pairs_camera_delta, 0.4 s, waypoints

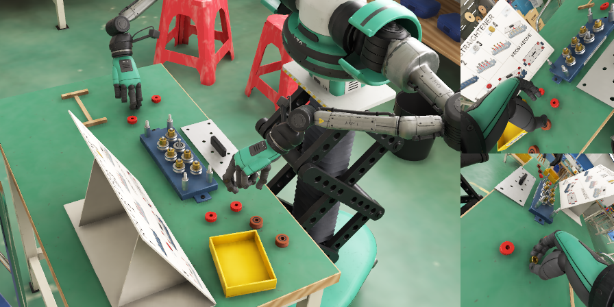R -280 -146 1830, -5 78 62, 32 61 -73, 11, tips 16 31 125, 24 58 126, 7 57 126, -10 40 67, -22 39 60. L 39 73 1456, -5 78 62, 99 -5 15, 41, tips 15 -19 124, 23 -75 125, 6 -75 125, -10 -40 66, -21 -40 59. Base. Camera 1053, 5 -78 -62

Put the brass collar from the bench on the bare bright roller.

R: position x=+0 y=-1 z=-1 rotation rx=+0.0 ry=+0.4 rz=+0.3 grip=-11 thumb thumb_x=+0 thumb_y=+11 thumb_z=-3 index index_x=-1 index_y=-3 index_z=-2 middle middle_x=-1 middle_y=-4 middle_z=-2 ring ring_x=+0 ring_y=+0 ring_z=-3 little little_x=+1 little_y=+0 little_z=-3 | L: position x=+0 y=+0 z=+0 grip=+1 thumb thumb_x=+0 thumb_y=+0 thumb_z=+0 index index_x=+0 index_y=+0 index_z=+0 middle middle_x=+0 middle_y=+0 middle_z=+0 ring ring_x=+0 ring_y=+0 ring_z=+0 little little_x=+0 little_y=+0 little_z=-1 | base forward=+0 left=+0 turn_left=+0.0
